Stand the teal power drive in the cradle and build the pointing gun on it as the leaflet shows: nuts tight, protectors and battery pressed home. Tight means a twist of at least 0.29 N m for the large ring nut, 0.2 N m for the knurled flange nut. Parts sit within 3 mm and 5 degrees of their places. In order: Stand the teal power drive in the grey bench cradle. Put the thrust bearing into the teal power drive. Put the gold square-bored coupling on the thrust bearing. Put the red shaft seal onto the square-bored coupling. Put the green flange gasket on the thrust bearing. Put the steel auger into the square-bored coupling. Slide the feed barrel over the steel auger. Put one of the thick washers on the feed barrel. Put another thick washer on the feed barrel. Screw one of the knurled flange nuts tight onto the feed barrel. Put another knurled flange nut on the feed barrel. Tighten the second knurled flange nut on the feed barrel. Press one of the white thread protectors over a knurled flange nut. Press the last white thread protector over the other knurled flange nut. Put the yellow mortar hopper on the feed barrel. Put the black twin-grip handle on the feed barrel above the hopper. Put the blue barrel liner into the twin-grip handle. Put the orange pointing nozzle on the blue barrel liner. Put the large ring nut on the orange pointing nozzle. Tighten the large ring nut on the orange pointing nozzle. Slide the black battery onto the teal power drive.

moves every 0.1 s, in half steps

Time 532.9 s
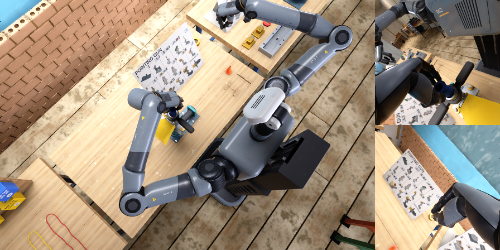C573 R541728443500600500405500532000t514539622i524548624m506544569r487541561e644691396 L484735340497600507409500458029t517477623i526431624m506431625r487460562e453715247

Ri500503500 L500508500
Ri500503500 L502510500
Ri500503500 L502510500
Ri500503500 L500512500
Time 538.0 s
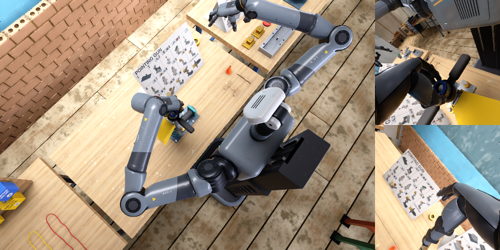C573 R542728443500600500405500532096t517489622i529606623m506606625r487540567e644691396 L485746341497600504409499458035t516481624i526428625m506428625r487460562e453719246

R512534496500492500500t500515502i499485502m500488500 L498494500t500501500i500499500m500499500
R520556494500486500500t500514500i499487500m500488500 L498480500t500502500i500499500m500498500
R528576494500482500500t500512500i499490500m500488500 L500464500500498500500t500502500i500498500m500498500
R532586494500480500500t500511500i499490500m500488500 L502450500500490500500t500503500i500497500m500497500
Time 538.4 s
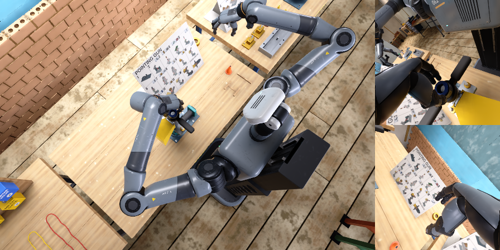C573 R546740442500600500403500522066t517508624i527589625m506590625r487540567e646691393 L484742340497600504410499457039t516483624i526427625m506427625r487460562e453718247

R534590492500480500500t500507500i499489500m500488500 L498444498500482500500t500506500i501493500m500492500r500500502
R536592492500480500500t500506500i499491500m500495500 L490454492500476498500i501493500r500500503
R534592490500480500500i500496500m500495500 L478470484500472498500t500503500r500500503
R534592490500480500500t500501500m500499500 L464492476500470500500r500500502
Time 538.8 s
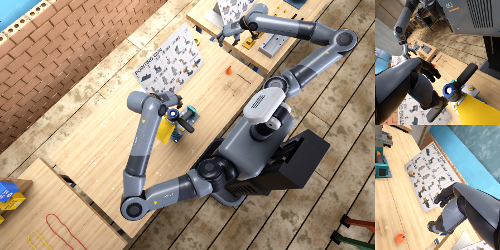C573 R553760441500600500400500507047t517515624i526578625m506580625r487540567e648691391 L482733339497600504418500443052t516488624i527420625m506419625r487460565e455713242

R534592492500478500500t500505499i500497499m500496499r500500499 L456506470500466500500
R534592492500478500500t500499500i500499500m500499500r500500501 L454510468498464498500r500500501e538466434
R534590492500480500500t500504500i500497500m500497500r500500499 L452508468498464498500
R532590492500480500500t500499500i500501500m500500501r500500501 L452508468498464500500
